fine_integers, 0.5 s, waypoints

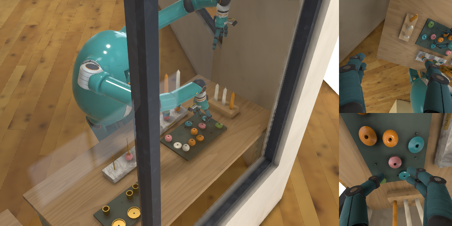R 490 71 98, 8 19 -98, -92 40 1, 48, tips 0 -33 146, 12 32 147, -12 32 147. L 445 367 394, 0 0 -100, 0 -100 0, 126, tips 0 75 145, 12 -74 147, -12 -74 147. Base. Camera 963 -1331 1432, -32 67 -67, 90 44 1
49043,7110,9765,-16229,24828,1759,4790,0,-3303,14563,1152,3240,14651,-1151,3153,14658,44502,36701,39430,31395,-2,-9,12610,0,7514,14544,1152,-7408,14653,-1151,-7408,14654,0,0,0

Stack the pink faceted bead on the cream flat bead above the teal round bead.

49139,7053,3541,-16090,24848,1655,4857,0,-3355,14568,1151,3298,14656,-1151,3177,14659,44510,36678,39419,31392,-2,-13,12610,0,7514,14544,1152,-7408,14653,-1151,-7408,14653,6,-1,-1
